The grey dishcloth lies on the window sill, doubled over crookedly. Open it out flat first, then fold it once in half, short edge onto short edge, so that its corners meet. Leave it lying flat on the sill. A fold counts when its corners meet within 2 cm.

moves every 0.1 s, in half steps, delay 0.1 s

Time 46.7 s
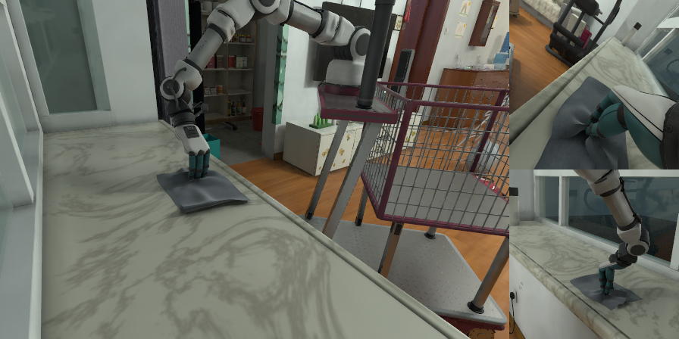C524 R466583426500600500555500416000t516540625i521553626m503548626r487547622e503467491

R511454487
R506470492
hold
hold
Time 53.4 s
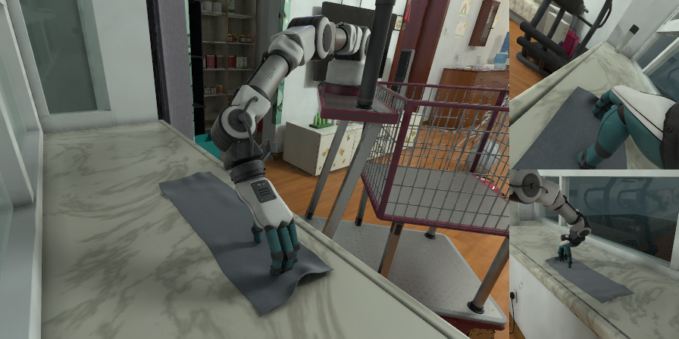C524 R513587350504600495553494415080t515495623i521590625m504590625r487590622e536497449

R511498487t500487497i500511500m500511500r500511500
R512496489
Rt501495499
R500488502t500505503
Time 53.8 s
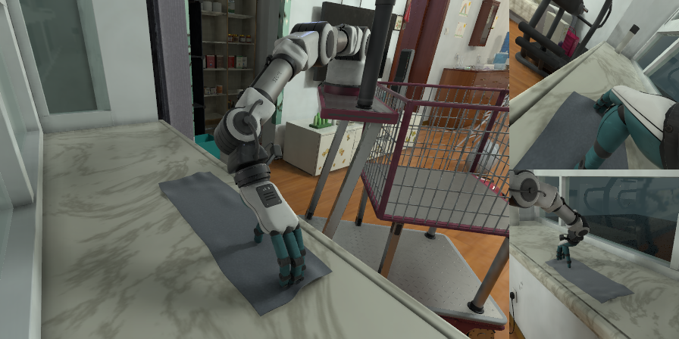C524 R515587348504600495553493415096t515482620i521601625m504601625r487601622e538499448

R488460519t500509504
R477432539t500516503i500494500m500494500r500495500e469406524
R463422559i500488500m500488500r500489500
R457434573t500513500i500489500m500488500r500489500
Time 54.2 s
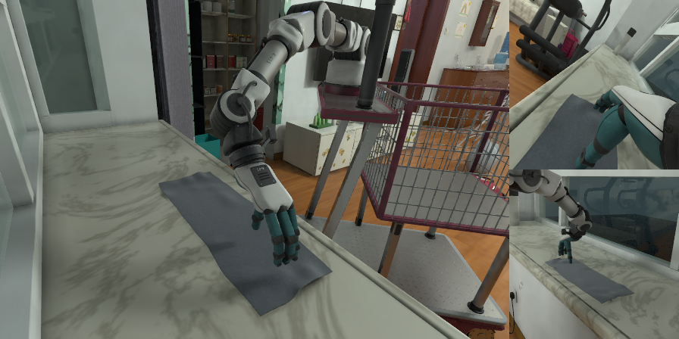C524 R510577355504600494553493415083t515497624i521595626m504595625r487596622e532483453

R445448586t500512500i500489500m500488500r500489500
R436460597502498501500t500513500i500488500m500488500r500489500
R429476603t500514500i500489500m500488500r500489500
R427488603504496501500t500512500i500489500m500489500r500488500e453470557
